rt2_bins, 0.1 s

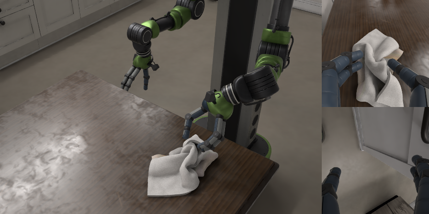R 389 -221 783, 46 0 -89, 89 0 46, 126, tips 0 -75 146, 12 74 147, -12 74 147. L 688 267 985, 78 -11 -62, -17 -98 -4, 45, tips 0 31 144, 12 -30 146, -12 -31 146. Camera 1341 666 1703, -62 -49 -62, -62 79 -1

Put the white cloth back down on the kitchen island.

0 128 128 128 128 128 128 0 128 128 128 128 128 128 128 128 128 122 129 137 128 128 128 134 128 128 128 128 128 128 128 128 128
